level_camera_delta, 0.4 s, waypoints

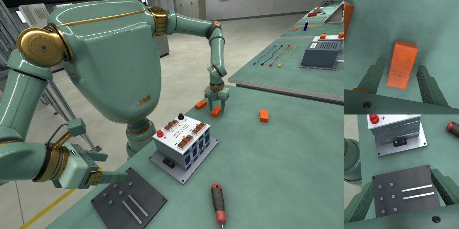R -206 308 247, 41 79 46, 75 0 -67, 90. L 167 475 687, 0 100 0, 84 -1 -55, 52. Base. Camera 504, -9 57 82, 99 15 0

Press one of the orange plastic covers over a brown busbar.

R500500500 L500505500500500500495
